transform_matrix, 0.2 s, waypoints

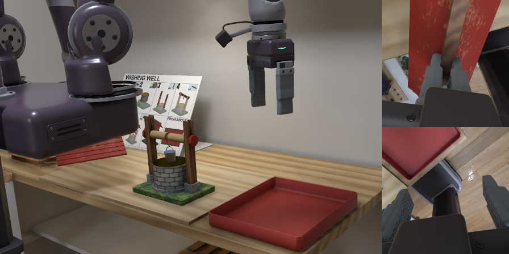R 311 -371 294, 0 -1 -100, -49 -87 1, 94. L 309 232 166, 2 1 -100, -46 -89 -2, 13. Base. Camera -464 -858 460, 72 65 -22, 66 -75 -7
right matrix: 0.872 -0.490 -0.003 0.311 -0.490 -0.872 -0.006 -0.371 0.000 0.007 -1.000 0.294; gripper: 0.094
left matrix: 0.887 -0.462 0.018 0.309 -0.462 -0.887 0.011 0.232 0.011 -0.018 -1.000 0.166; gripper: 0.013
base: 0.000 0.000 0.000

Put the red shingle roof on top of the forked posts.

right matrix: 0.872 -0.490 -0.002 0.311 -0.490 -0.872 -0.005 -0.371 0.001 0.006 -1.000 0.295
left matrix: 0.766 -0.643 0.013 0.284 -0.643 -0.766 0.001 0.189 0.009 -0.009 -1.000 0.194; gripper: 0.000
